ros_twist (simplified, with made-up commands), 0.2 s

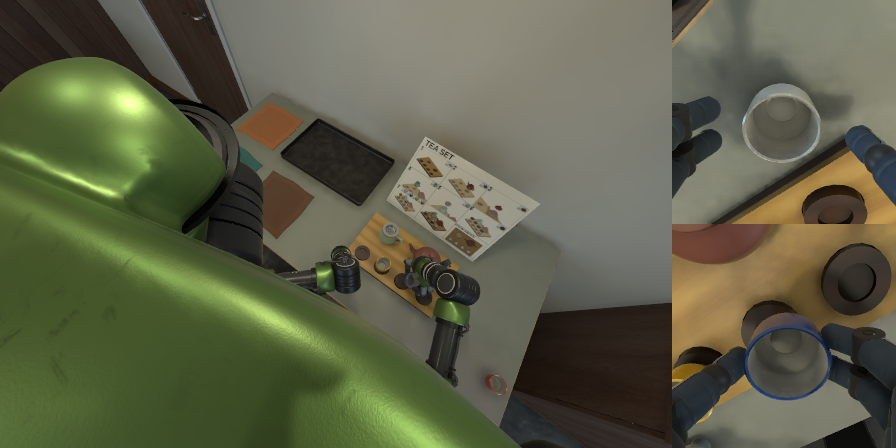R 362 -75 102, 0 0 -100, -46 -89 0, 43, tips 0 -29 145, 12 31 147, -12 31 146. L 253 147 54, 0 1 -100, 71 71 1, 80, tips 0 49 145, 12 -48 146, -12 -48 146. Base. Head 37 65. Camera 79 37 893, 33 25 -91, 61 -80 0

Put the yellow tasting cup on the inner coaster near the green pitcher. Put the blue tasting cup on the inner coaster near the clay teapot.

right_twist: {linear: {x: -0.001, y: 0.041, z: -0.062}, angular: {x: 0.00, y: 0.00, z: 0.00}}
right_gripper: {position: 0.028}
right_thumb: {thumb_x: 0.000, thumb_y: 0.000, thumb_z: 0.000}
right_index: {index_x: 0.000, index_y: 0.000, index_z: 0.000}
right_middle: {middle_x: 0.000, middle_y: 0.000, middle_z: 0.000}
left_twist: {linear: {x: -0.004, y: 0.001, z: -0.034}, angular: {x: 0.00, y: 0.00, z: 0.00}}
left_gripper: {position: 0.081}
left_thumb: {thumb_x: 0.000, thumb_y: 0.000, thumb_z: 0.000}
left_index: {index_x: 0.000, index_y: 0.000, index_z: 0.000}
left_middle: {middle_x: 0.000, middle_y: 0.000, middle_z: 0.000}
cmd_vel: {linear: {x: 0.000, y: 0.000}, angular: {z: 0.00}}
head: {pan: 0.00, tilt: 0.00}
